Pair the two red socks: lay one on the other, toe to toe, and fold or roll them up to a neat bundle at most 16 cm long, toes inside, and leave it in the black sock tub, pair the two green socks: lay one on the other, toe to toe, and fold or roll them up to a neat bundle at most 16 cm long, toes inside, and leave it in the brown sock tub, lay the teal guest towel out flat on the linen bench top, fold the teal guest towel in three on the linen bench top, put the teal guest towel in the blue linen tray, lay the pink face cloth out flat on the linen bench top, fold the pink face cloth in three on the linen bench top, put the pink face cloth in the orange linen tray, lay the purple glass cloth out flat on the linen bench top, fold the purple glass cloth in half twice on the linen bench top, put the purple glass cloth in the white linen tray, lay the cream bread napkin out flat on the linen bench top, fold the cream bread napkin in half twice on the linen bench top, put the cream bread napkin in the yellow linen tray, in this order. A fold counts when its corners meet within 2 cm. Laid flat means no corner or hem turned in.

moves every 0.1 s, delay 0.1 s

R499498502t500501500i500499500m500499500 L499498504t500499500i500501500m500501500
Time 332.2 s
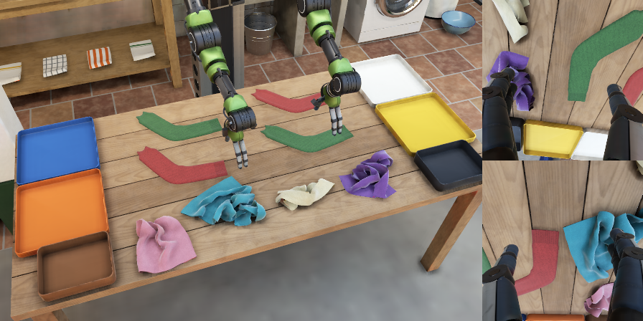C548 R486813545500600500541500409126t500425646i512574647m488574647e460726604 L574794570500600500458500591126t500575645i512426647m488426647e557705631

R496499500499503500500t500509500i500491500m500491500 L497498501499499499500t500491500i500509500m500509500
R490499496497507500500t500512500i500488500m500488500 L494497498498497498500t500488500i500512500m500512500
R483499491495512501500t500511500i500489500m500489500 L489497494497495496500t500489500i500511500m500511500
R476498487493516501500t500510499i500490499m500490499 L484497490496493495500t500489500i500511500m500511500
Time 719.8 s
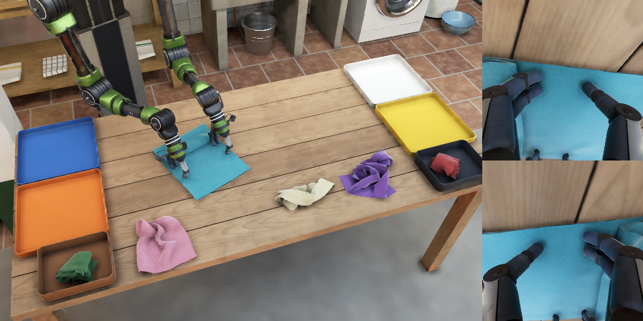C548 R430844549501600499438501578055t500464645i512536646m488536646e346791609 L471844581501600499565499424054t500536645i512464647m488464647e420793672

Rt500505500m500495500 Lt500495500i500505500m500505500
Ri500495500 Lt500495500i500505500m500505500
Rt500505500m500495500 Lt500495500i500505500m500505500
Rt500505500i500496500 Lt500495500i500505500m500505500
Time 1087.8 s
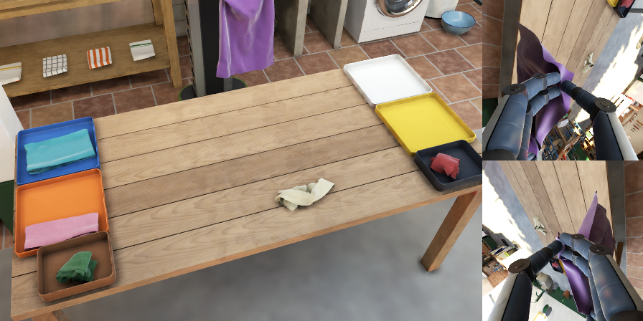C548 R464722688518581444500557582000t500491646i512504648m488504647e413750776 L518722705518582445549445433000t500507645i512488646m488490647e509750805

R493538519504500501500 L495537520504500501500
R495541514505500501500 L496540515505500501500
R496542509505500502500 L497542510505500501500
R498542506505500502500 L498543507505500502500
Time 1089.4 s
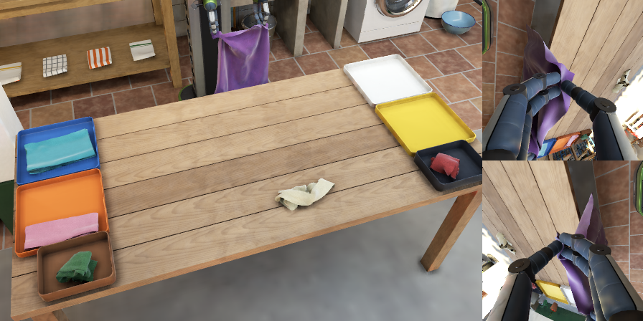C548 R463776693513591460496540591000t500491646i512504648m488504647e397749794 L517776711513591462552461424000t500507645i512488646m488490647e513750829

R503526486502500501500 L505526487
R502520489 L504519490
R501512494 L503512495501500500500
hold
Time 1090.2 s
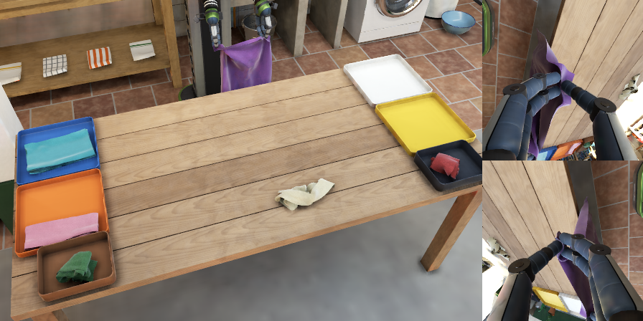C548 R464787688512592463495538592000t500491646i512504648m488504647e401750790 L520787705512593465553464423000t500507645i512488646m488490647e512750824

hold
hold
hold
hold
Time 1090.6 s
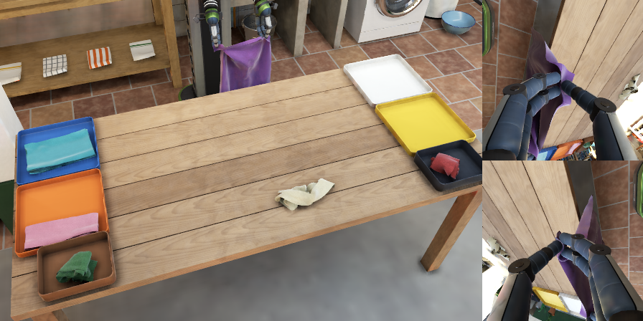C548 R464787688512592463495538592000t500491646i512504648m488504647e401750790 L520787705512593465553464423000t500507645i512488646m488490647e512750824

hold
hold
hold
hold
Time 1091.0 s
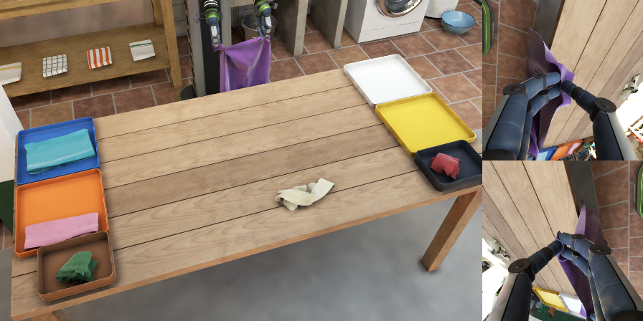C548 R464787688512592463495538592000t500491646i512504648m488504647e401750790 L520787705512593465553464423000t500507645i512488646m488490647e512750824

hold
hold
hold
hold
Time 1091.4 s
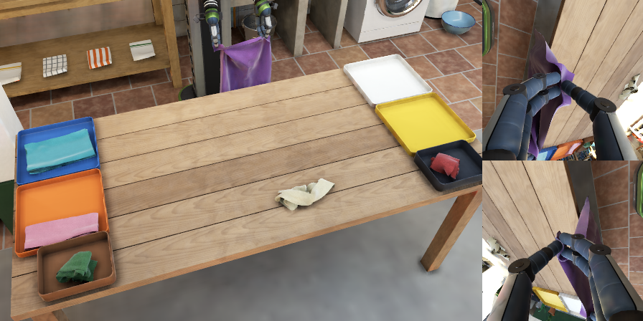C548 R464787688512592463495538592000t500491646i512504648m488504647e401750790 L520787705512593465553464423000t500507645i512488646m488490647e512750824

hold
hold
hold
hold
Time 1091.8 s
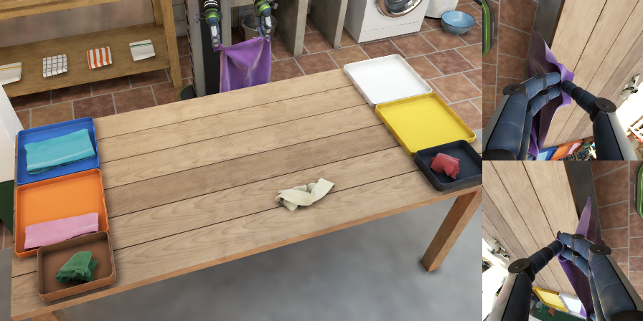C548 R464787688512592463495538592000t500491646i512504648m488504647e401750790 L520787705512593465553464423000t500507645i512488646m488490647e512750824

hold
hold
hold
hold
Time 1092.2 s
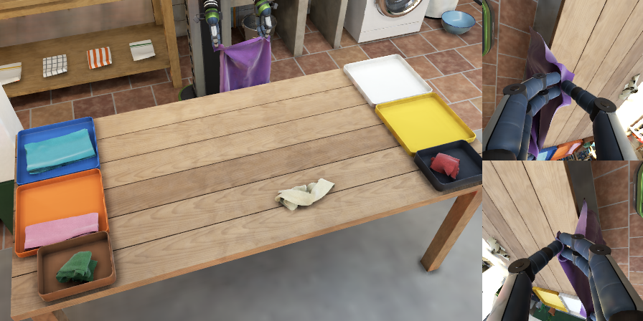C548 R464787688512592463495538592000t500491646i512504648m488504647e401750790 L520787705512593465553464423000t500507645i512488646m488490647e512750824

hold
hold
hold
hold
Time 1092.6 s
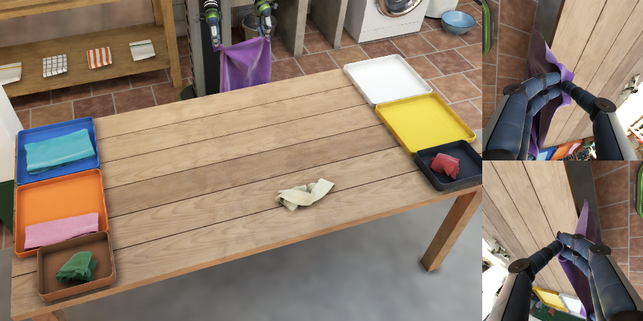C548 R464787688512592463495538592000t500491646i512504648m488504647e401750790 L520787705512593465553464423000t500507645i512488646m488490647e512750824

hold
hold
hold
hold
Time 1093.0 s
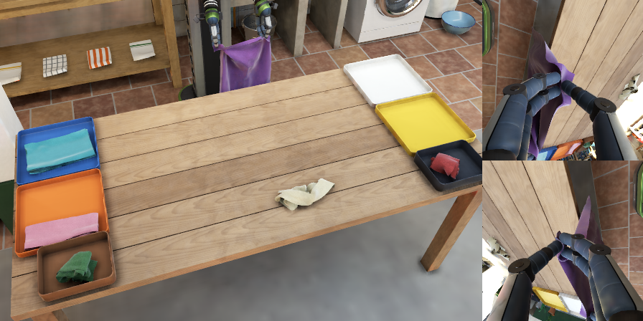C548 R464787688512592463495538592000t500491646i512504648m488504647e401750790 L520787705512593465553464423000t500507645i512488646m488490647e512750824

hold
hold
hold
hold
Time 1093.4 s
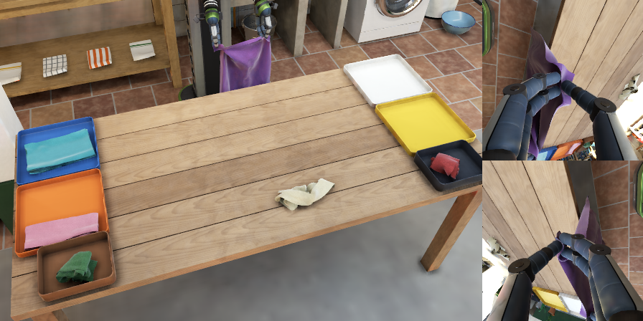C548 R464787688512592463495538592000t500491646i512504648m488504647e401750790 L520787705512593465553464423000t500507645i512488646m488490647e512750824

hold
hold
hold
hold
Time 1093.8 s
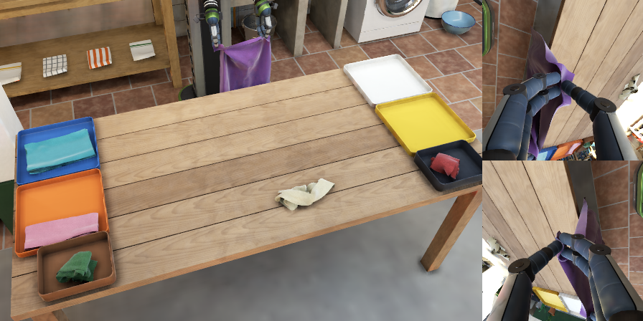C548 R464787688512592463495538592000t500491646i512504648m488504647e401750790 L520787705512593465553464423000t500507645i512488646m488490647e512750824

hold
hold
hold
hold
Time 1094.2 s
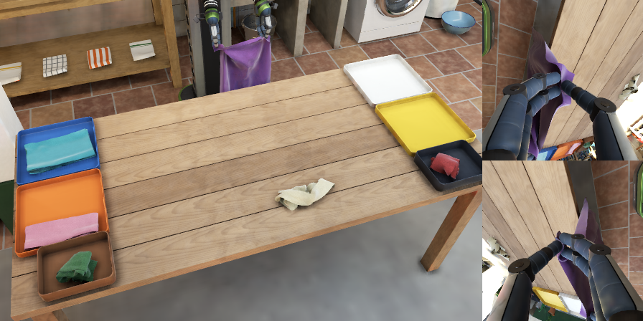C548 R464787688512592463495538592000t500491646i512504648m488504647e401750790 L520787705512593465553464423000t500507645i512488646m488490647e512750824

hold
hold
hold
hold
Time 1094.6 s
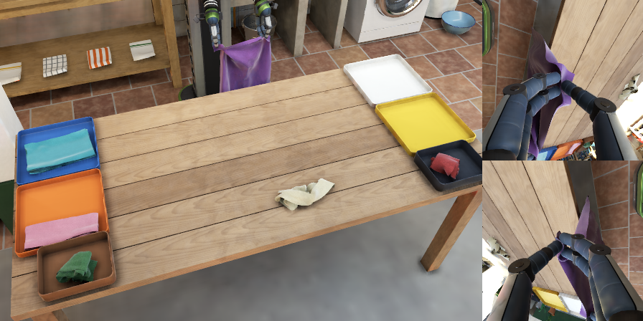C548 R464787688512592463495538592000t500491646i512504648m488504647e401750790 L520787705512593465553464423000t500507645i512488646m488490647e512750824

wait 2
R500501501 L499501501
R500507501e500508500 L499507501e500508500
R500516501e500517500 L499516501e500517500
R499525501e500525500 L500526501e500524500
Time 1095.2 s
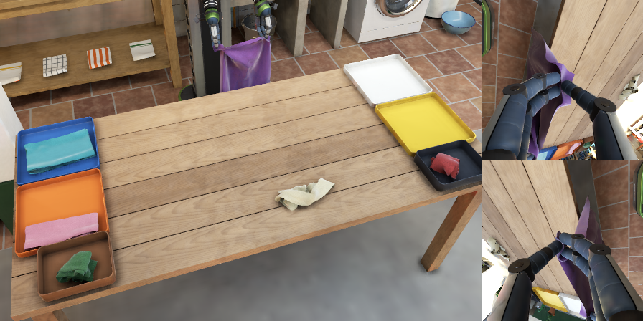C548 R464788688512592463495538592000t500491646i512504648m488504647e401750790 L519788705512593465553464423000t500507645i512488646m488490647e512751824

R499532500e500527500 L500532501e500527501
R499531500e500528500 L500531501e500527501
R500529501e500528500 L500529501e500528501
R500527501e500528500 L500527501e500528500
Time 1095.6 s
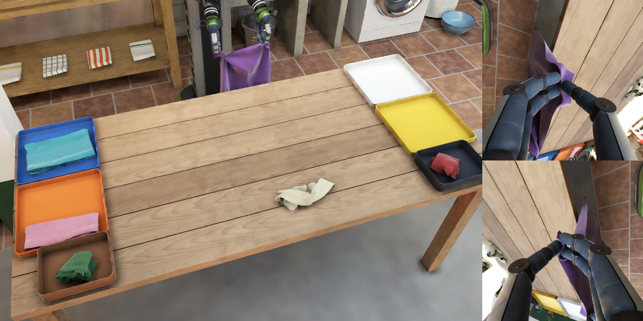C548 R464797687512592463496538592000t500491646i512504648m488504647e401758790 L519797705512593465553464423000t500507645i512488646m488490647e512759824

R500527501e500528500 L500527501e500528500
R499524501e500528500 L500524501e500528500
R499518501e500525500 L500517501e500525500
hold
